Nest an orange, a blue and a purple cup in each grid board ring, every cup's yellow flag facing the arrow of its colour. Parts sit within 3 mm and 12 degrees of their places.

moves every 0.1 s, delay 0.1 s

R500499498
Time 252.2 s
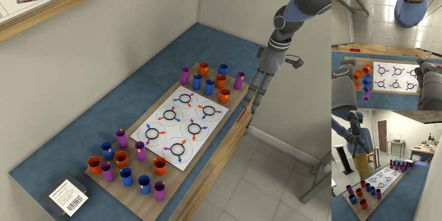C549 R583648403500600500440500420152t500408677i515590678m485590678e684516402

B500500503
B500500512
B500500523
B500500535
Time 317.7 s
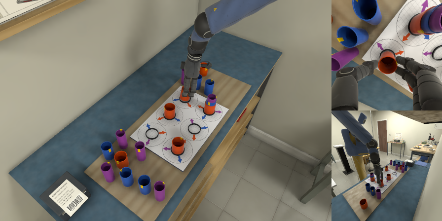C549 R525699458488599500499500400041t500468676i515532678m485532678e611539419

R504500499
R501500499500500498500
R498501499500500494500
R496501499500500492500
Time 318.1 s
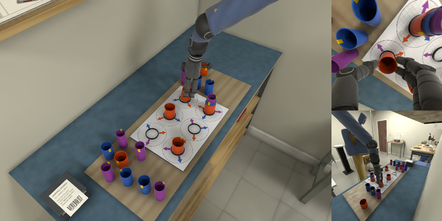C549 R526700458489599500500500400041t500468676i515532678m485532678e610539419

R495502499501500493500
R497500499501500496500
hold
hold
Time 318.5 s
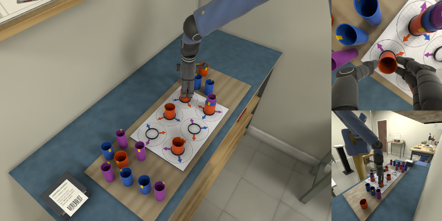C549 R524701458499600500499500400041t500468676i515532678m485532678e602541419

hold
hold
hold
hold
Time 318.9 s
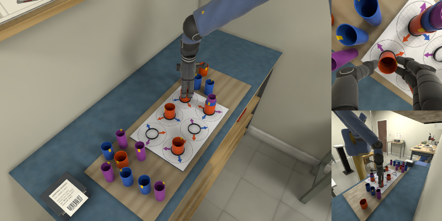C549 R524701458499600500500500400041t500468676i515532678m485532678e602541419

R501499498
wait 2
Rt500506499i500494499m500496499
Rt500502500i500498500m500499500
Rt500499500i500501500m500501500
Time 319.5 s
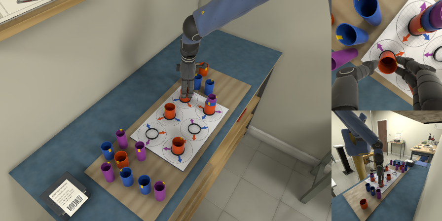C549 R524701458499600500500500400041t500468676i515532678m485532678e602541419

Rt500498500i500502500m500502500
Rt500497500i500504500m500504500
Rt500496500i500505500m500505500
Rt500492500i500508500m500507500
Ri500506500m500506500
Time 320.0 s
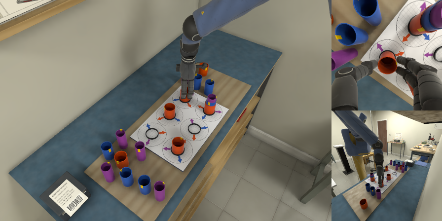C549 R524701458499600500500500400049t500464677i515536678m485536678e602541419

hold
hold
hold
hold
R501490499
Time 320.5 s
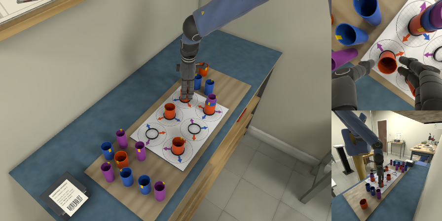C549 R524701458499600500500500400061t500457677i515541678m485541678e602541419

R501480499
R501470499
R503464502
R510463513500503500500
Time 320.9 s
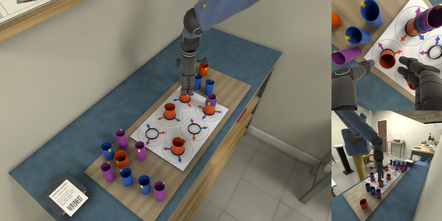C549 R524692458499600500500500400061t500457677i515541678m485541678e604537417

R519468525499506500500
R526482533499508499500e506498499
R529497538500509499500e502506504
R525506534500509499500e502514509
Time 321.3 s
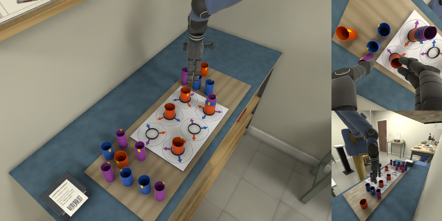C549 R533682469499600499490499400061t500457677i515541678m485541678e609530413

R520509526501509499500
R513511515501508499500
R508511506501506500500
R504506501501503500500
